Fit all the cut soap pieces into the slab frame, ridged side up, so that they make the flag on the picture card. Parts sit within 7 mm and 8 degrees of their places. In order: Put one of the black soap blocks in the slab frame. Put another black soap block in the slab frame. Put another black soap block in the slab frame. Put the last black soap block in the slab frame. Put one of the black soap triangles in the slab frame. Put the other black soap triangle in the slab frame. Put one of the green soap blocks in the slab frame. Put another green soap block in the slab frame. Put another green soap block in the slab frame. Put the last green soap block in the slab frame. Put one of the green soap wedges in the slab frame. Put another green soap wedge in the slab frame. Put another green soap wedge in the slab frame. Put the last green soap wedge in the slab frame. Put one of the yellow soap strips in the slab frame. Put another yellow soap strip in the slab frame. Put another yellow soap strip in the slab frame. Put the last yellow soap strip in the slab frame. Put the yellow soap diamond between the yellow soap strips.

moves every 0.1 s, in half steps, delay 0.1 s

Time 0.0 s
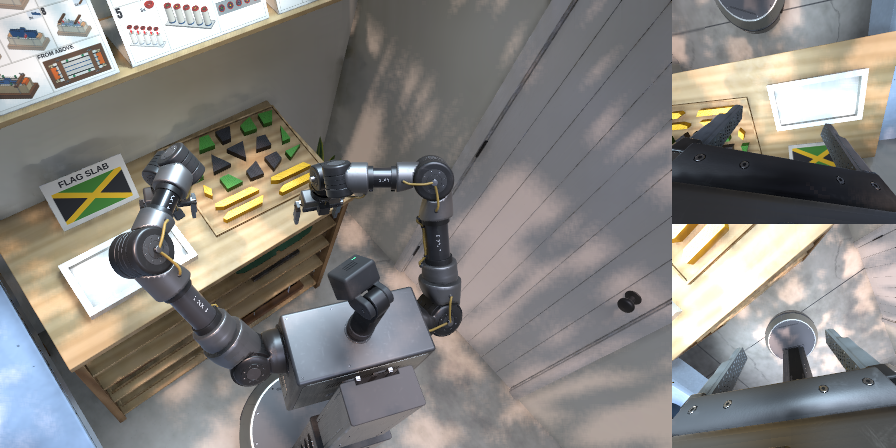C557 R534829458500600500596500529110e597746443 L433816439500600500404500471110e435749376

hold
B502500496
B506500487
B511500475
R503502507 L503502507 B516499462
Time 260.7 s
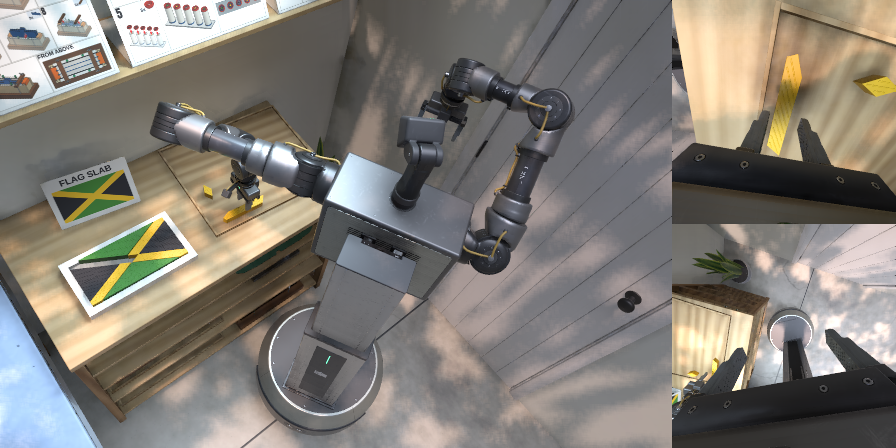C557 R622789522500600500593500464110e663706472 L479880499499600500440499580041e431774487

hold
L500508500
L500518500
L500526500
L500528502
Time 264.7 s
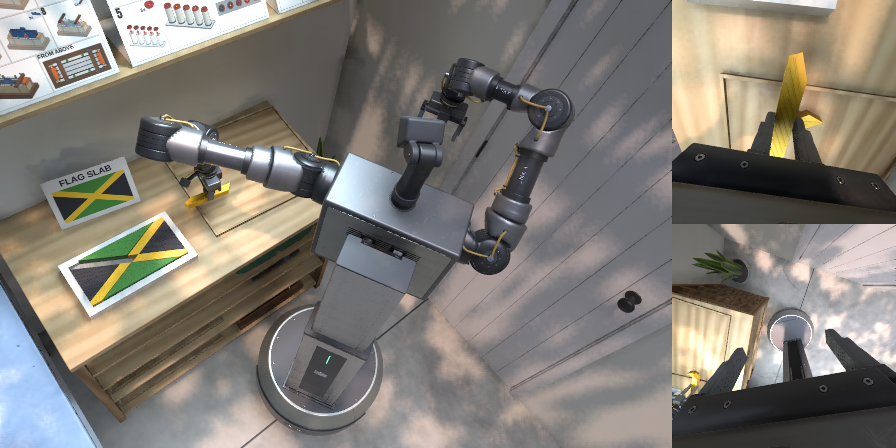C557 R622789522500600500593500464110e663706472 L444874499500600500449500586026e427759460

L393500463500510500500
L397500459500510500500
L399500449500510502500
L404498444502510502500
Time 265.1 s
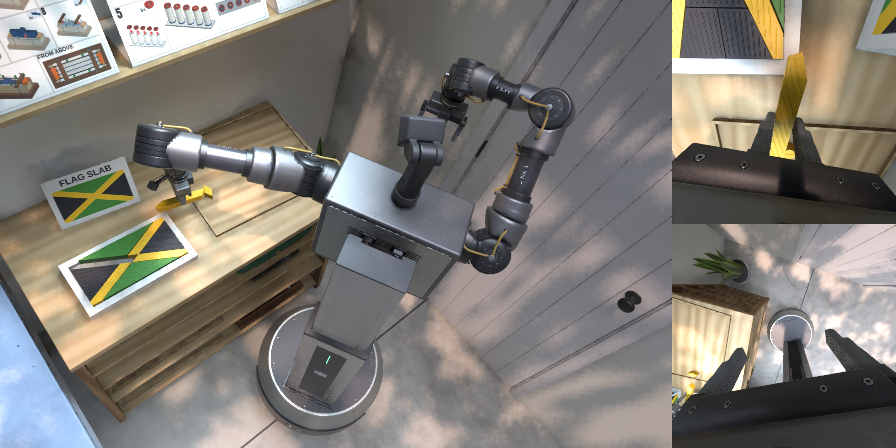C557 R622789522500600500593500464110e663706472 L422874491500600500456501590026e428756452

L406498439502508500500
L411498435500508500500e504500472
L414498430500510502500
L419498426500510502500
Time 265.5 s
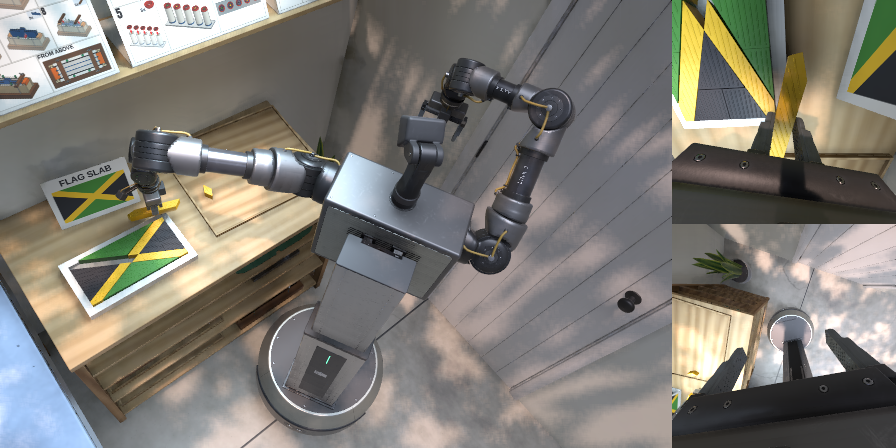C557 R622789522500600500593500464110e663706472 L406874480500600500461500592026e429755448

L423498421500510502500
L428500416500510500500
L433498412500510500500
L436498409500508502500
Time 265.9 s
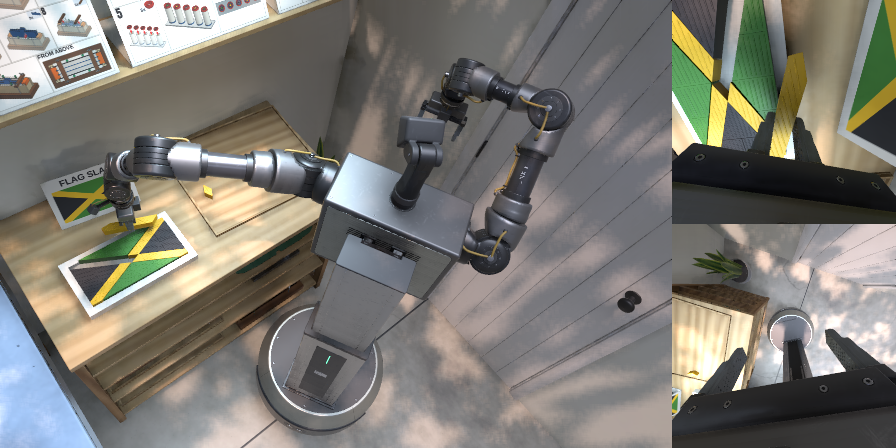C557 R622789522500600500593500464110e663706472 L388874461501600500469500595026e429758443

L440502407500508502500
L446506408500510502500e498538471
L454510418500510502500e501548468
Re500498500 L465512428500506500500e501550470
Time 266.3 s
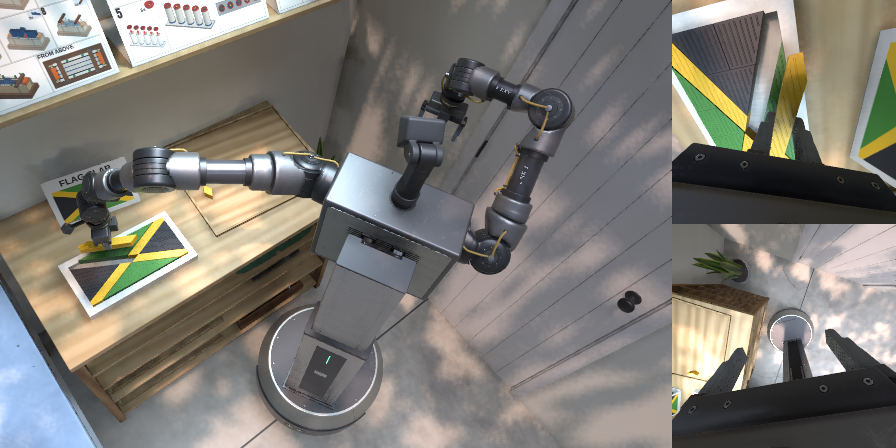C557 R622789522500600500593500464110e663706472 L377876443500600501475499597026e429765437

L476512446498504500500e501546478
L484508461
L493506481
L497498491
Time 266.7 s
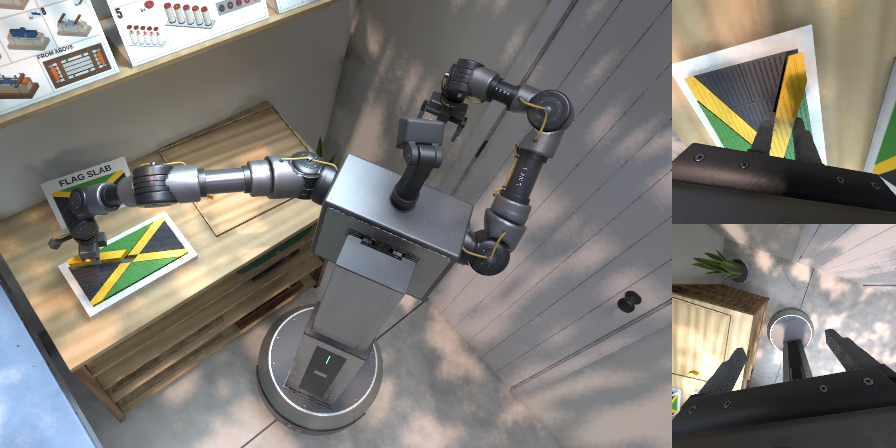C557 R622789522500600500593500464110e662707471 L373878435500600500477500597026e429772434

L500498500500502500500
hold
hold
L500500500
hold
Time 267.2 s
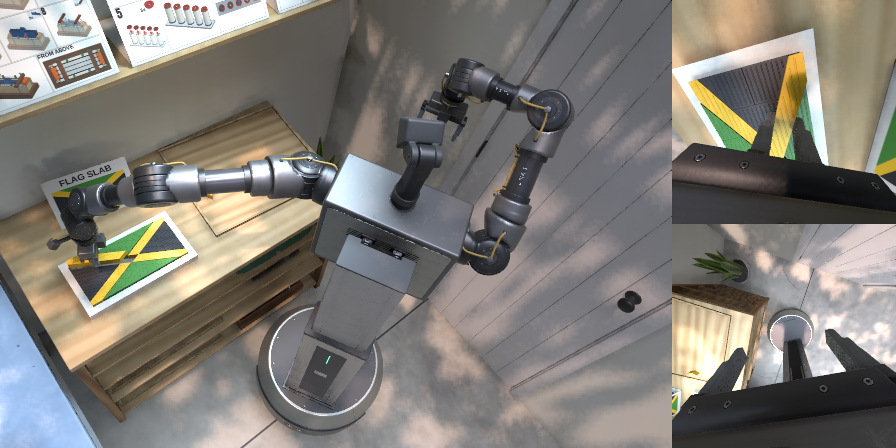C557 R622789522500600500593500464110e662707471 L373878435500600500478500597026e429772434

L500502502
L500504502e501512496
Re497496495 L500506500
L500506500
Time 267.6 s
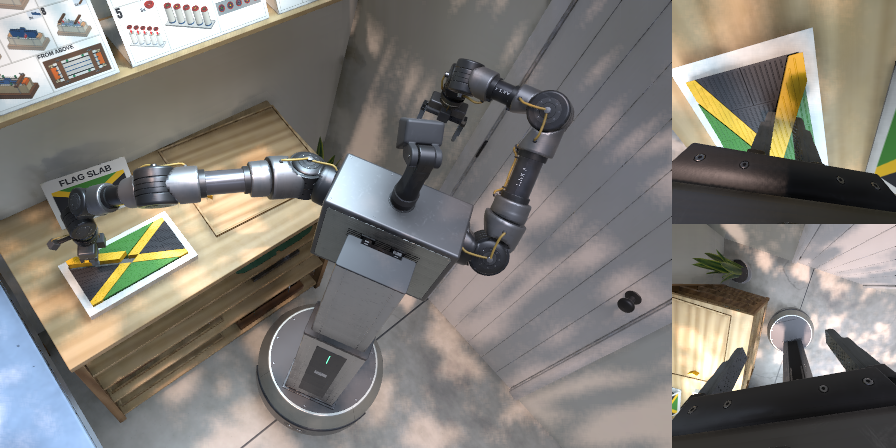C557 R622789522500600500593500464110e662707471 L373879435500600500478500597026e429773434

L498506498e501516496
Re502502502 L500512500
L502510500
L502508498e501512496
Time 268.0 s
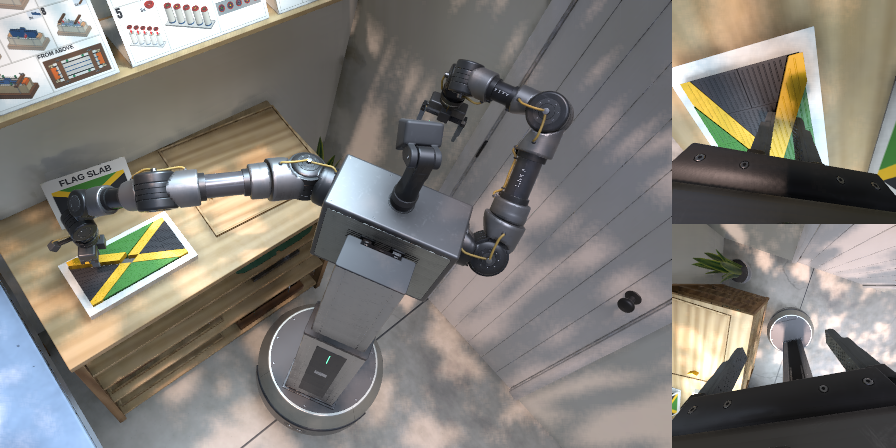C557 R622788522500600500593500464110e662707470 L372880435500600500478500597026e429777434

Re500502500 L504512499500502500500
L504508499e503514492
Re503492505 L503506496500502500500
L502508498
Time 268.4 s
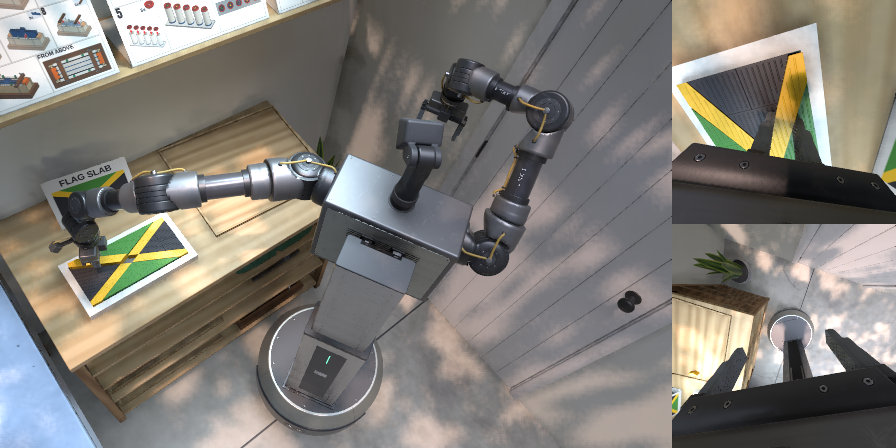C557 R622789522500600500593500464110e662706470 L373883435500600500478500598026e429779433

L498500498e500510500
L498502500
L494500499500498500500
L494498499e499514508
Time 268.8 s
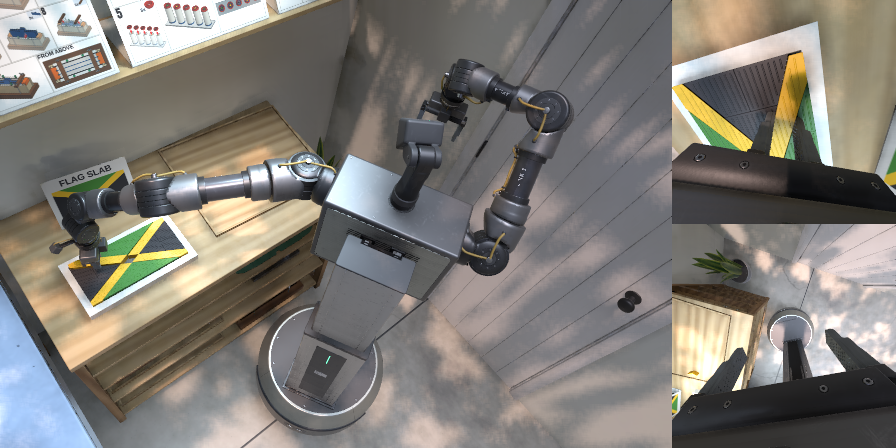C557 R622789522500600500593500464110e662707470 L372883434500600500478500598026e429782433

hold
hold
hold
L500498500
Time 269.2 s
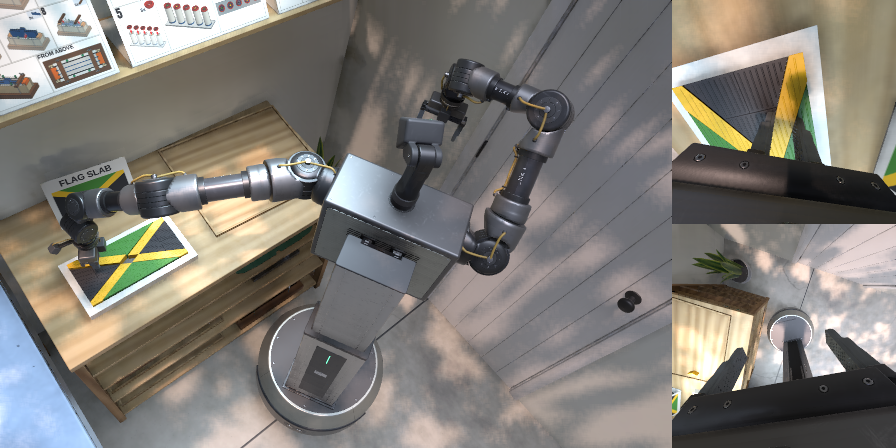C557 R622789522500600500593500464110e662706471 L372884434500600500478500598026e429783434

hold
L500500500500500500515
L500500500500500500508
hold
L500498500500500502495
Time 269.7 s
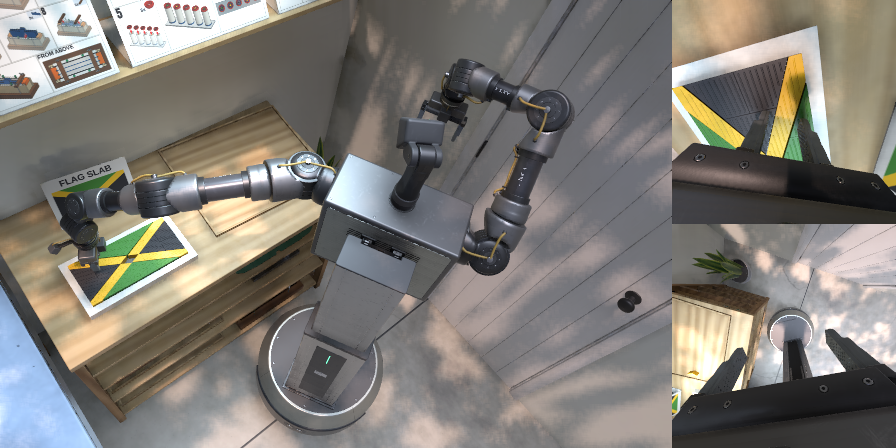C557 R622789522500600500593500464110e662706471 L372884434500600500478500598040e429784434

hold
hold
hold
L500492500
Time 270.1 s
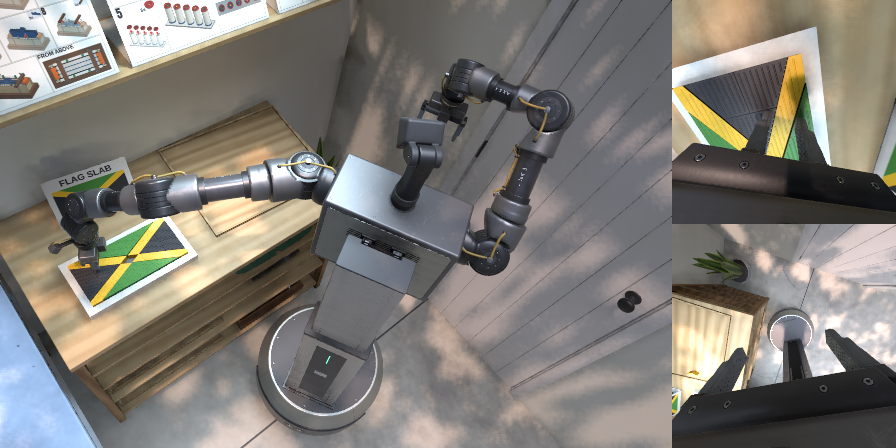C557 R622789522500600500593500464110e662706471 L372883434499600500478500598034e429783434

L500484500500500500503
L500472500500500500503e501488494
L502468500500500500497
L502476498
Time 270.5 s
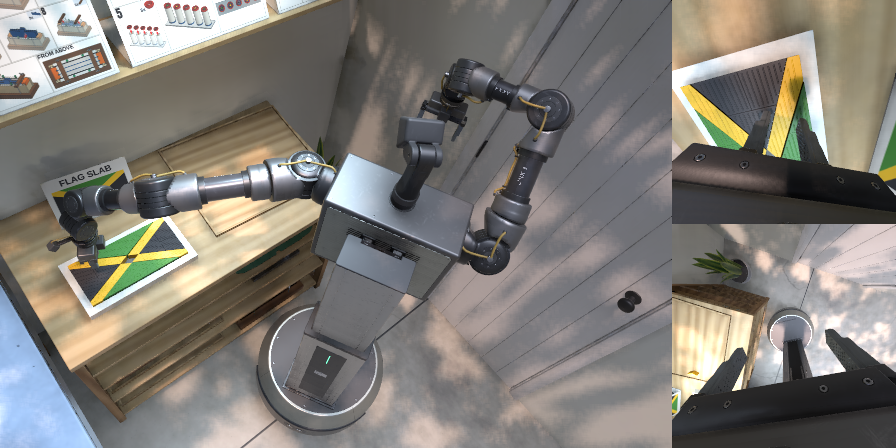C557 R622789522500600500593500464110e662706471 L372879435499600500478500598037e429781433

hold
L500498500
hold
hold
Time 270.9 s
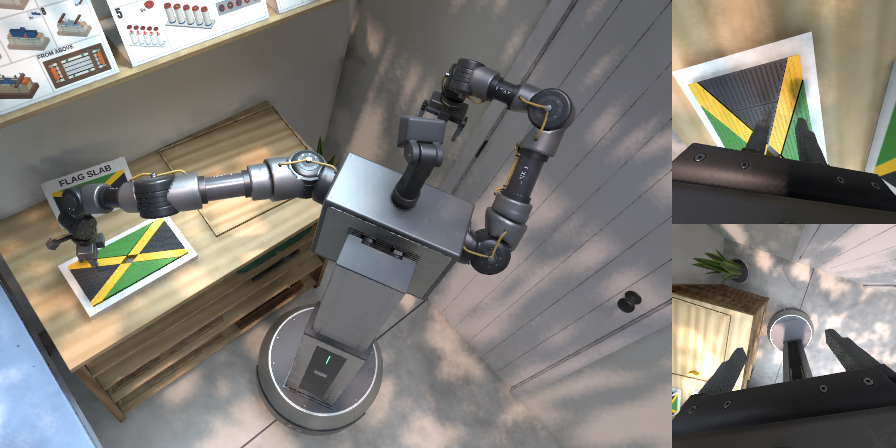C557 R622789522500600500593500464110e662706471 L372878434499600500478500598034e430779432

hold
hold
L506498511500504500500
L512496524500510500500
L522498540500518500500
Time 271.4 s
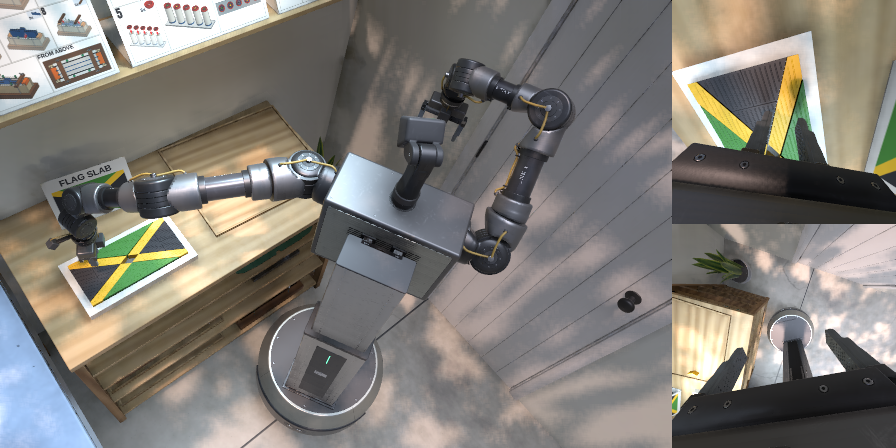C557 R622789522500600500593500464110e662706471 L372877435499600500479500598034e430779432

L530498551500524500505
L540498567500532498500
L547498574500536498504
L554500579500538500500
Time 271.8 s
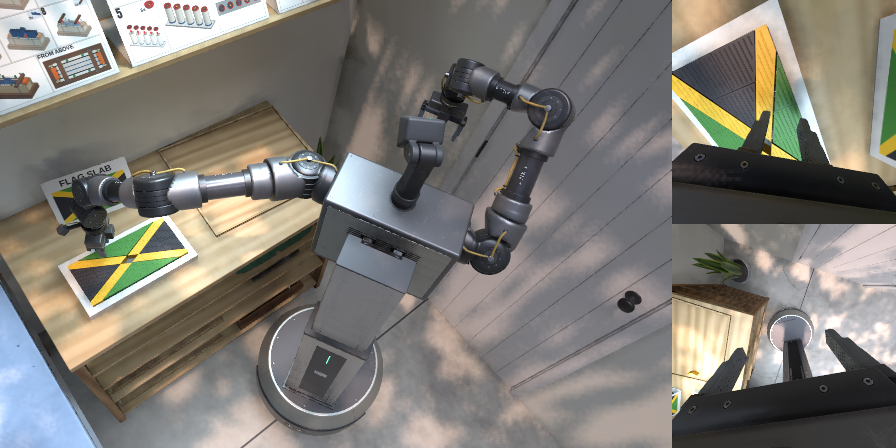C557 R622789522500600500593500464110e662706471 L378877445500600500495500600038e430774430

L558500580502540500500
L560500578502540500500
L563500577500540498503e498488514
L563498575500540498500
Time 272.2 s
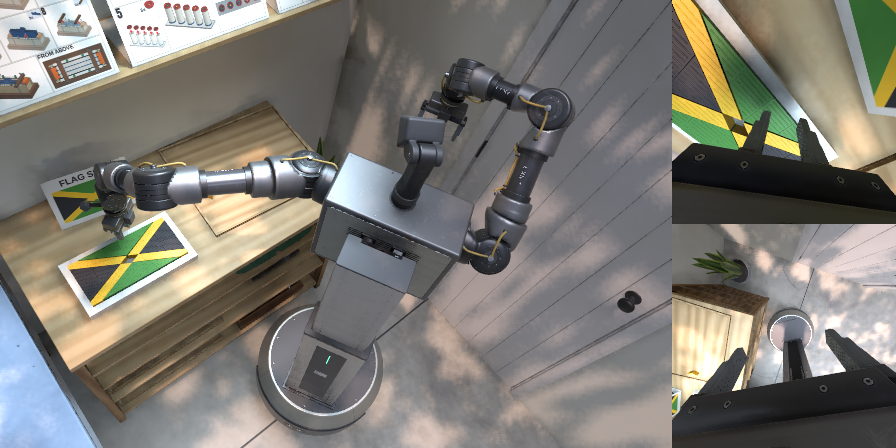C557 R622789522500600500593500464110e662706471 L390877461499600500523500597038e430769432

L564498571500538500500
L564498569500538500500
L568502570500538498500
L570502572500540498500e492500535
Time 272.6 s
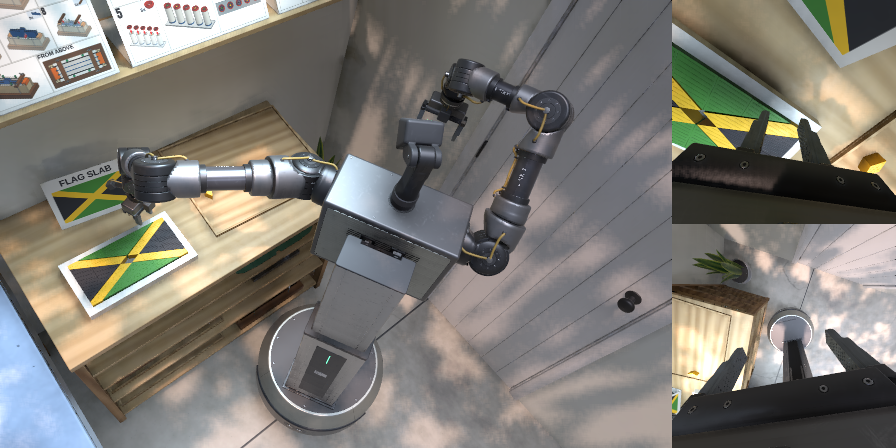C557 R622789522500600500593500464110e662707471 L403877476499600500549501587041e429767437

L570500568500540500500
L571498566500538500500
L573498564500538500500
L575500565500540498500
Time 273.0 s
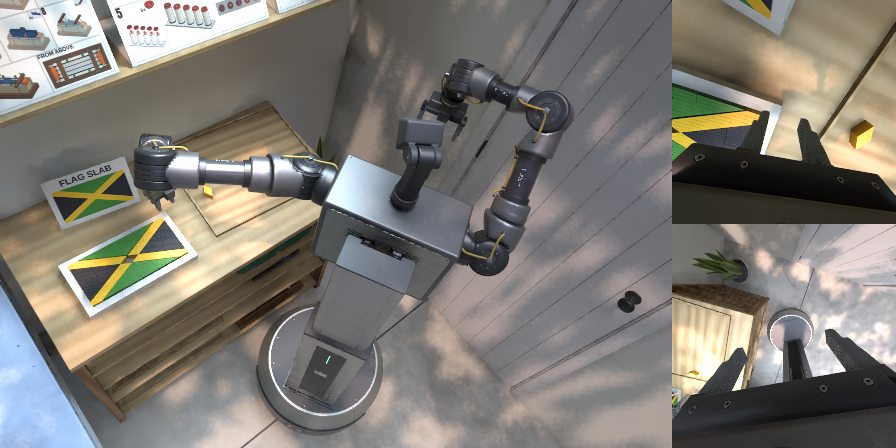C557 R622789522500600500593500464110e662707470 L417877490499600500571501571041e427766445

L573502562500540498500e494512552
L573504562500540500500
L573508560500538500500
L567512553500534500500
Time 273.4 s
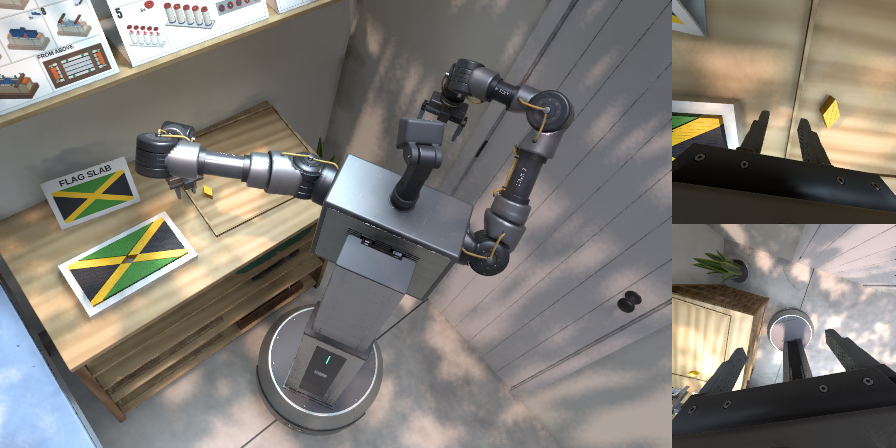C557 R622789522500600500593500464110e662706471 L432877503500600500588500548041e426768456

L558514544500528498500
L544514531500522500500
L531510521500516500500
L517504511
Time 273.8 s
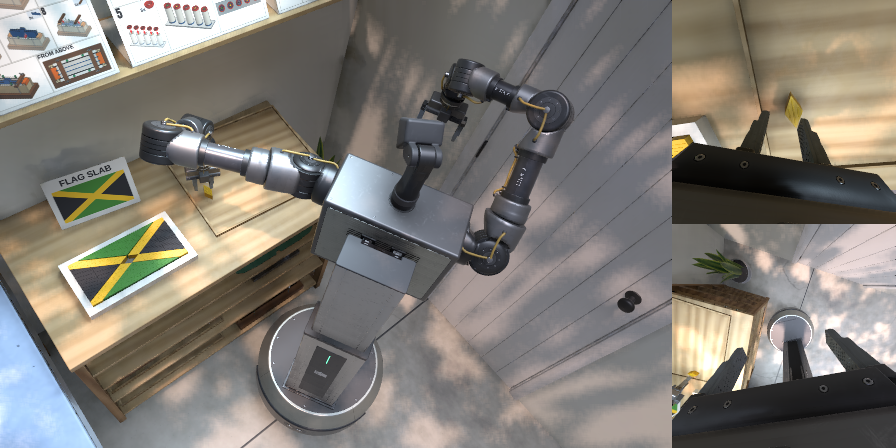C557 R622789522500600500593500464110e662706471 L445880512500600500596500527041e427771470

hold
hold
hold
L500508500
L502518502
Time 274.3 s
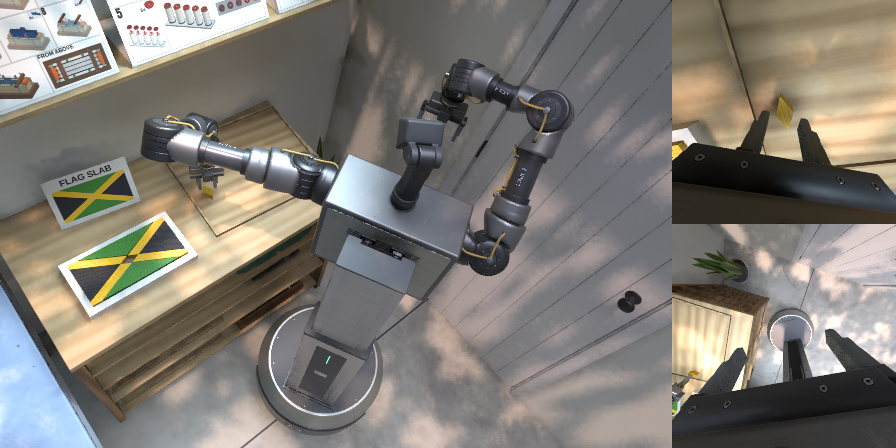C557 R622789522500600500593500464110e662706471 L446881513500600500597500525041e427772471

L502526502
L502528500
L502524500
L502516500
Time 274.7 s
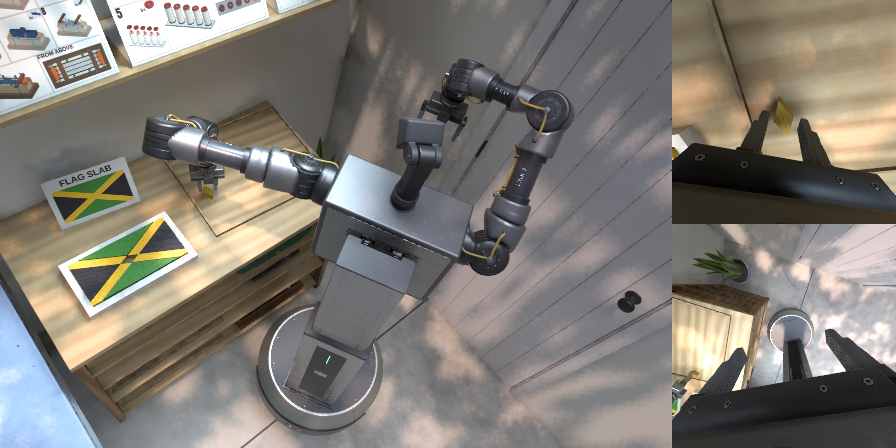C557 R622789522500600500593500464110e662706471 L446885514500600500597500525041e427773474

L500508498
L500504498
hold
hold
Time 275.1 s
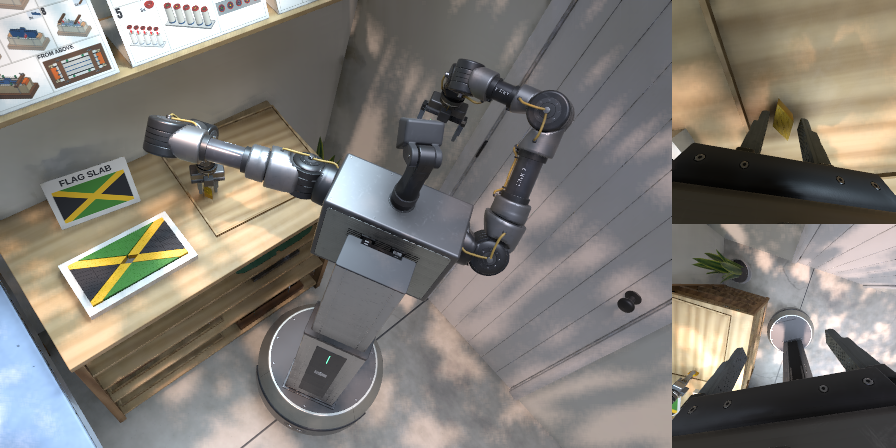C557 R622789522500600500593500464110e662706471 L447888514500600500597500525041e428774475

L500500500500500500495
hold
hold
L500500500500500500495
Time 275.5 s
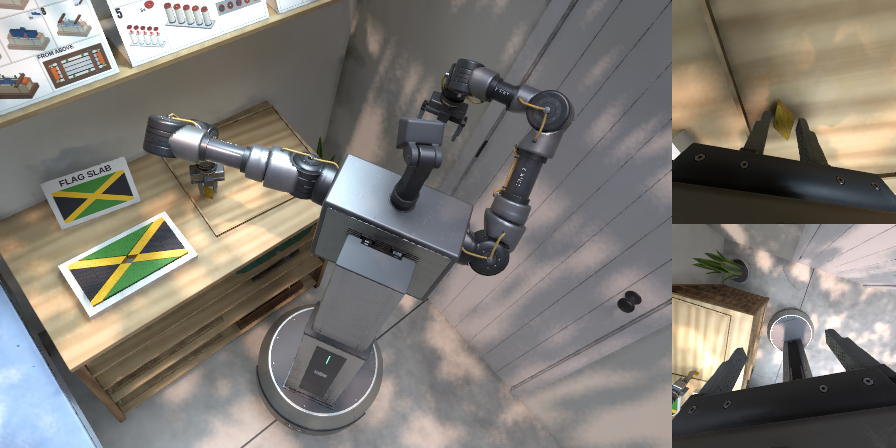C557 R622789522500600500593500464110e662706471 L447888514500600500597500525036e428774475

hold
L500498500500500500495
hold
L502500498500500500495
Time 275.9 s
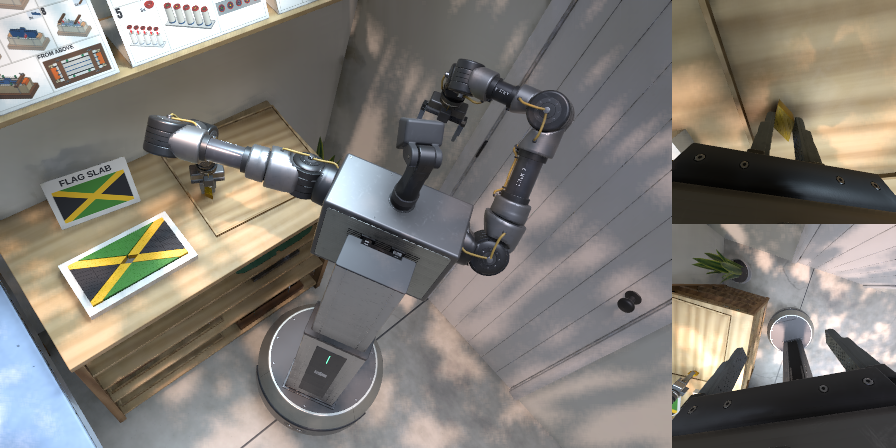C557 R622789522500600500593500464110e662706471 L446888514500600500597500525026e428774475

L502500498
hold
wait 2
L500488500e498502486
Re502498502 L500474500
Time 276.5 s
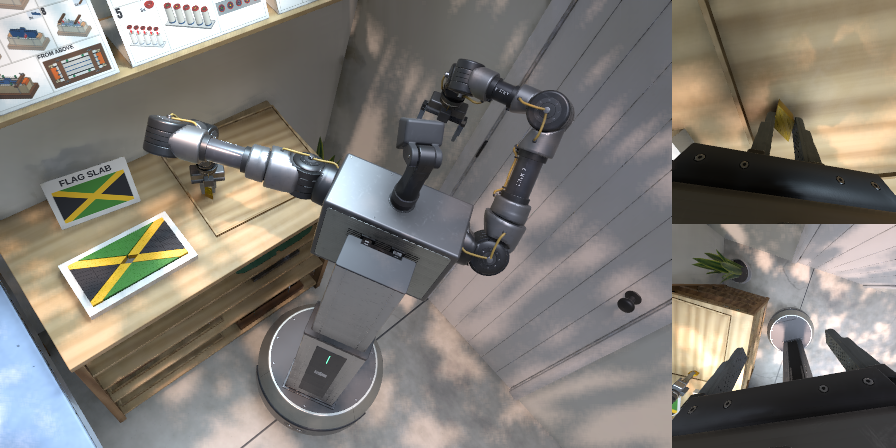C557 R622789522500600500593500464110e662706471 L447888514500600500597500525025e428774475

L500456498e495492469
L500446500
L491450493500496500500
L480456487500490500500
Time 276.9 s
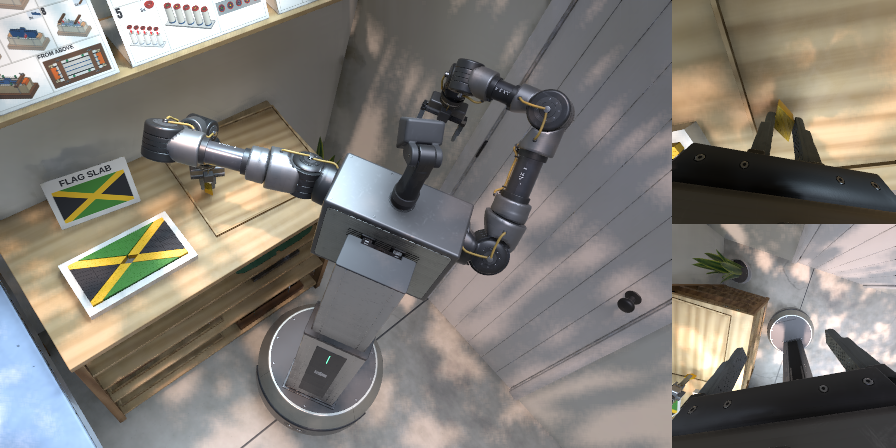C557 R622789522500600500593500464110e662706471 L447879514500600500597500525025e427771468

L467472481500482500500
L458488473500476500500
L447496463500468500500
L440500456500464500500e501492445
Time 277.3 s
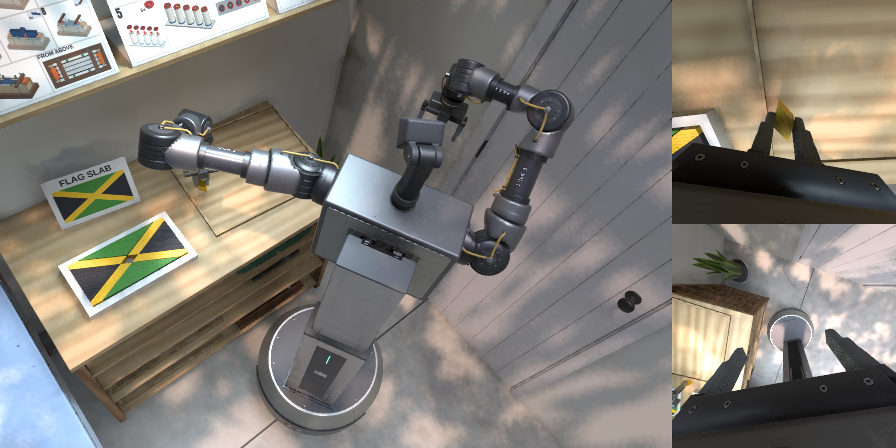C557 R622789522500600500593500464110e662706471 L439874509500600500592500539025e426768460

L435500447500460500500
L436500443500460500500
L439498440500460500500
L443500440500460502500e506496446
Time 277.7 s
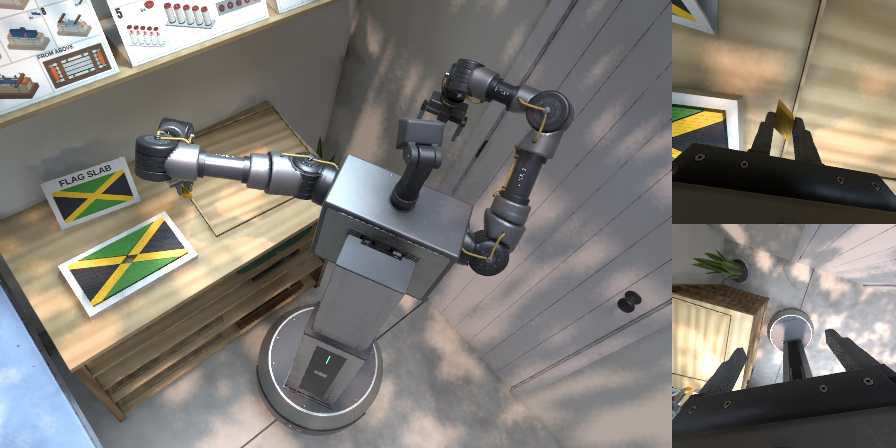C557 R622789522500600500593500464110e662707471 L426874498500600500578500562025e427766449

L445500439500460502500
L447500437500462500500
L448500433500460500500
L452500432500460500500e510504449
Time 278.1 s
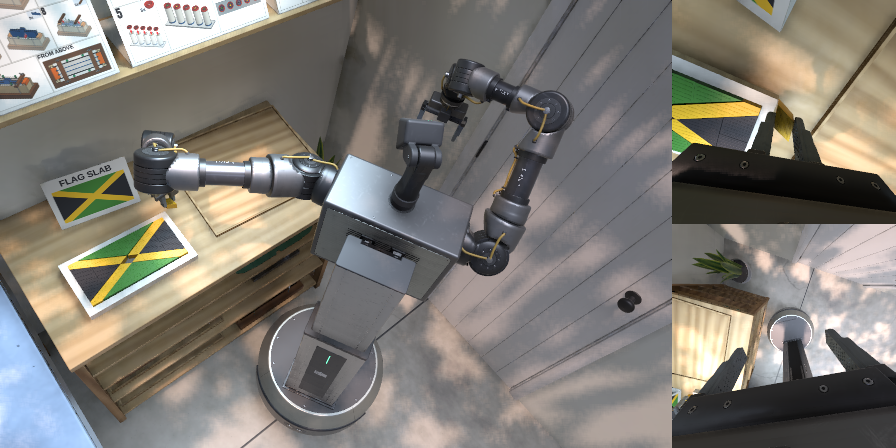C557 R622789522500600500593500464110e662707471 L416874488500600500560500580025e428766441

L457500428500460502500
L459500427500460500500
L461500425500460500500
L466498424500460500500
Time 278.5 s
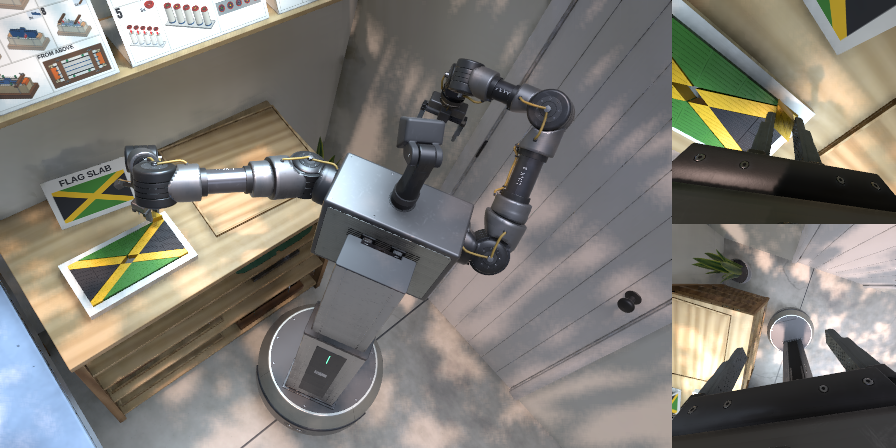C557 R622789522500600500593500464110e662706471 L406874471500600500532500595025e431767429

L469498424500462502500e518508452
L472500423500462502500
L474504421500460500500
L478508422500462500500
